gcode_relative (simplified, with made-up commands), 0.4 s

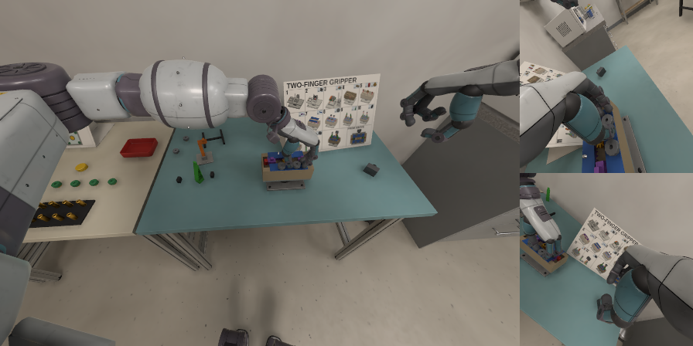R 614 -298 300, 0 0 -100, 90 43 0, 13, tips 24 34 133, 26 82 135, 9 54 93. L 615 -37 133, 0 -1 -100, -39 92 -1, 26, tips 22 -35 153, 34 -81 154, 9 -82 154. Base. Head 11 51. Camera 201 14 561, 62 12 -77, 18 -98 0

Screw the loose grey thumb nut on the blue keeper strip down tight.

T1 G91 G1 X0.0 Y0.0 Z0.0 A0.0 B0.0 C0.0 S13.9
T2 G91 G1 X0.2 Y-0.8 Z-0.4 A-0.3 B-0.1 C35.0 S27.6
T2 M100 (thumb) -0.8 1.2 0.0
